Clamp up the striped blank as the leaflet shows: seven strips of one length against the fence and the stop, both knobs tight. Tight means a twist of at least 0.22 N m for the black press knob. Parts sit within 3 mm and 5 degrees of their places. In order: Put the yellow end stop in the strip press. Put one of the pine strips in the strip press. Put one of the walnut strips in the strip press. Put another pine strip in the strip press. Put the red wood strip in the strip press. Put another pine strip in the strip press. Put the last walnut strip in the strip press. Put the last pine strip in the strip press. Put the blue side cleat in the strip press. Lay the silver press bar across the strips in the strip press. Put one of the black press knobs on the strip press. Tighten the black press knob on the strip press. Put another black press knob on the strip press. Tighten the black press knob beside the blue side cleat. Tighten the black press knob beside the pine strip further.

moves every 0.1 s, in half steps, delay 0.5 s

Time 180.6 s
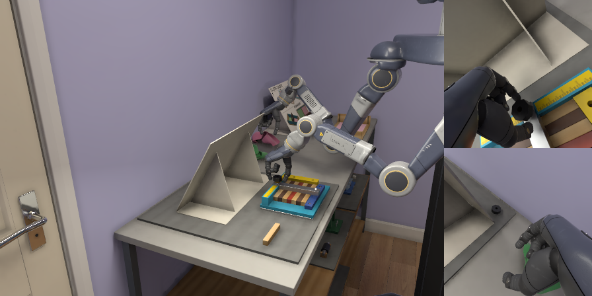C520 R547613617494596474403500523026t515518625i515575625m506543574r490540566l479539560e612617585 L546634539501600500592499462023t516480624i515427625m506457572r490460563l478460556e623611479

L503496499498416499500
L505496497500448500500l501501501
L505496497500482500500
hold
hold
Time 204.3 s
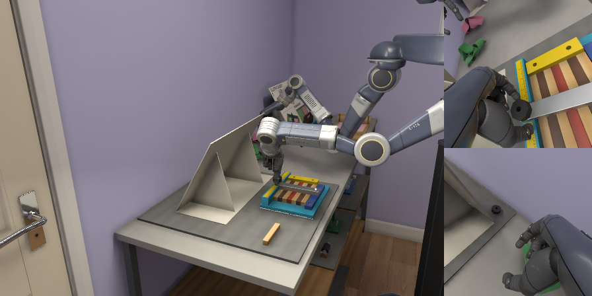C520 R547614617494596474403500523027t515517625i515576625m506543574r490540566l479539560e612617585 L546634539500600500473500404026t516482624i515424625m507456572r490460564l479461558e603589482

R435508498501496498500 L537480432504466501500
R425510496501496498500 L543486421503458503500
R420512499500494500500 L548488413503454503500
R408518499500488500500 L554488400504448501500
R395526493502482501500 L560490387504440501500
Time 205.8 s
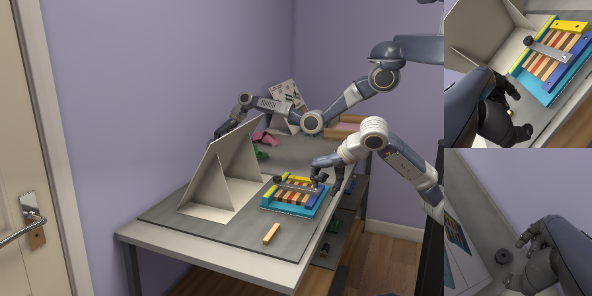C520 R498632608504597477401502488028t515517625i515576625m506543574r490540566l479539560e589596591 L574620483490599504570510429026t515481624i515425625m507456574r490460566l478461559e649625461

L545498414504454501500
L529500442502470501500
L514500471500484500500
hold
hold
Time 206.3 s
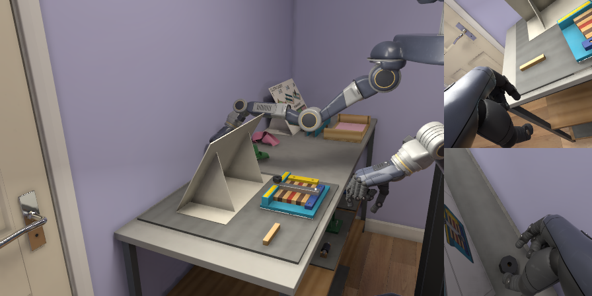C520 R494638605504598479401500483028t515517625i515576625m506543574r490540566l479539560e587594590 L590618451484599501597516481026t515481624i515425625m507456574r490460566l478461559e670626466

hold
hold
hold
L503502499
hold
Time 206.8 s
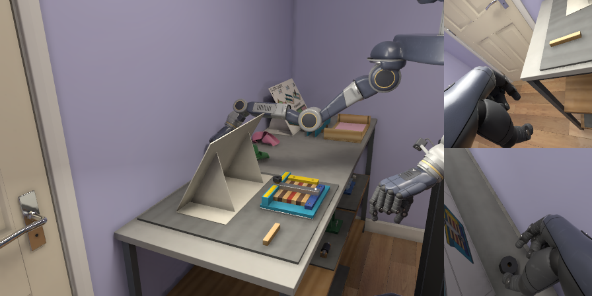C520 R494638605504598479401500483028t515517625i515576625m506543574r490540566l479539560e587594590 L596618438483599499598517507026t515481624i515425625m507456574r490460566l478461559e673626469

hold
R502516501
R502534501
R502538501
R502534501499498502500
R502520501
L503500499
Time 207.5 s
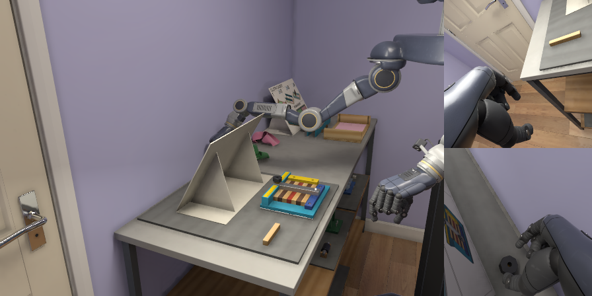C520 R494638605504598480401500483028t515517625i515576625m506543574r490540566l479539560e587594590 L596618438483599499598517507026t515481624i515425625m507456574r490460566l478461559e674626469

hold
hold
Rt500505500i500496500
Rt500506500
Ri500496500
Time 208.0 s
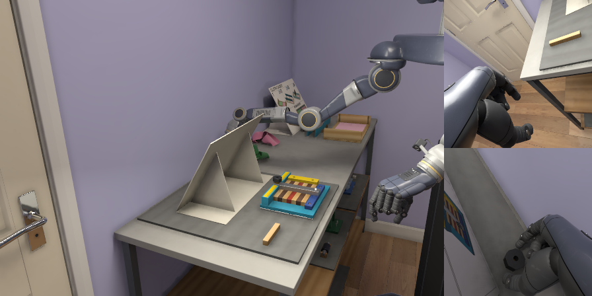C520 R494647606503598479402499482028t515517625i515576625m506543574r490540566l479539560e587594591 L596618438483599499598517507026t515481624i515425625m507456574r490460566l478461559e674626469

Rt500505500i500496500
Rt500505500i500496500
Ri500496500
Rt500505500i500496500
Rt500503499i500498499
Rt501507498i501493498m500500498r500501498l500501498
Rt501512496i502489497m500500497r500500497l501500497
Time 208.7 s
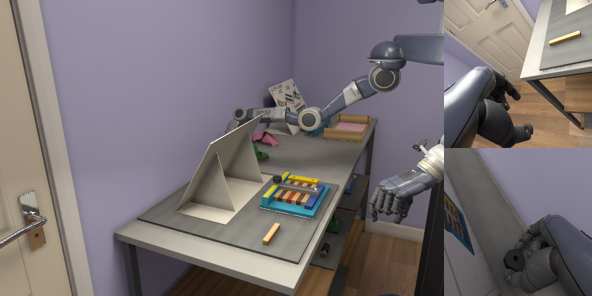C520 R494647606503598479402500482019t515523625i515571625m506543574r490540566l479539560e587594591 L596618438483599499598517507026t515481624i515425625m507456574r490460566l478461559e674626469

Rt501512497m500500497r500500497l501500497
Ri501489498m500500497r500500497l501501497
Rt501510498m500500497r500500497l501500497
Rm500500497r500500497l500500498
Rm500500497r500500497l500500498
hold
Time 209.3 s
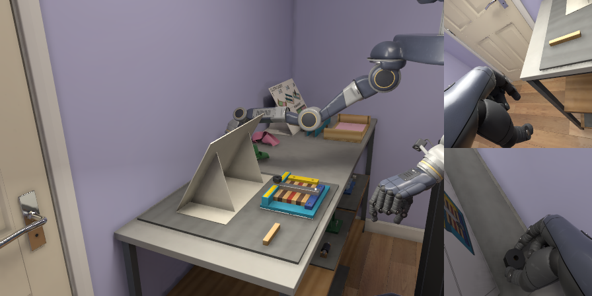C520 R494647606503598479402500482014t515527624i516569625m507543572r490540564l479539558e587594591 L596618438483599499598517507026t515481624i515425625m507456574r490460566l478461559e674626469

Rm500500497r500501497l500501498
R503494499
R504476499m500500497l500501498
R505456497
R511436493m500501498r499501499l500501499
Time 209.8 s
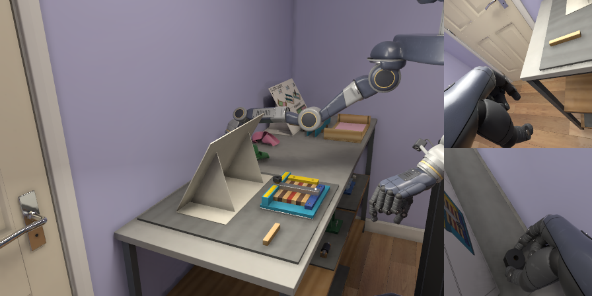C520 R494647606503598479402500482014t515527624i515568625m507544567r490540560l479540554e587594591 L596618438483599499598517507026t515481624i515425625m507456574r490460566l478461559e674626469

R518420489
R530412485
R538408481m500501500r500502499
R542406480
R544410483
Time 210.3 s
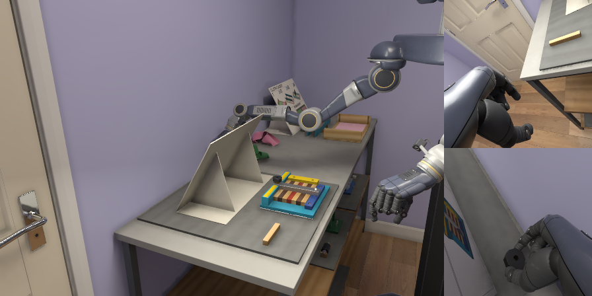C520 R494640605503598479402499482014t515527624i515568625m507544564r490541557l479541551e587594590 L596618438483599499598517507026t515481624i515425625m507456574r490460566l478461559e674626469

R536428487
R525448489
R513472494
hold
R503498499
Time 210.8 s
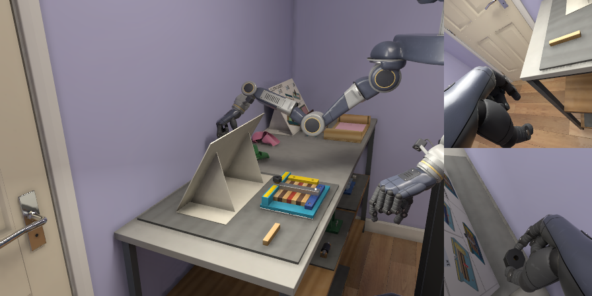C520 R503616601502598480402499483015t515527624i515568625m507545563r490543556l478541551e590598588 L596618438483599499598517507026t515481624i515425625m507456574r490460566l478461559e674626469

hold
B499500499
B496501491
B489503475
B482504459
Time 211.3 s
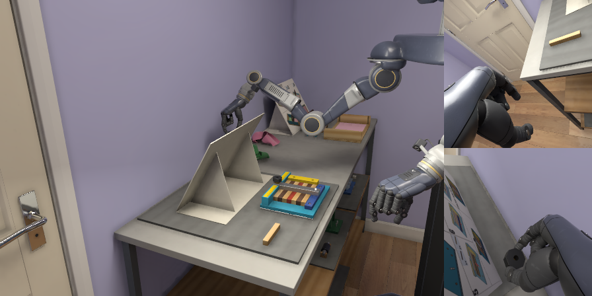C520 R507607599503598479402499482015t515527624i515568625m507545563r490543556l478541551e589598588 L596618438483599499598517507026t515481624i515425625m507456574r490460566l478461559e674626469

B477506446
B473507438
B472507435
B473507438
B477506446
